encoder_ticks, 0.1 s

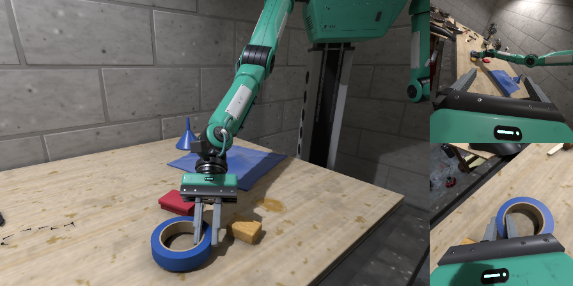R joints 40 14 5 23 -123 22 -58, 807 -434 28, 77 6 -63, 6 -100 -1, 20. L joints -4 12 1 111 94 -75 132, 474 116 307, 23 -97 -7, -88 -24 41, 110. Torso joints 637. Camera 1143 -364 323, -94 -15 -31, -15 99 -1
2500,2210,2101,2307,644,2296,1386,20,2002,2187,2062,3313,3115,1193,3556,110,637

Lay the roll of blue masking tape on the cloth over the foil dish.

2435,2223,2071,2467,514,2350,1581,1,2002,2187,2063,3314,3115,1194,3556,110,637
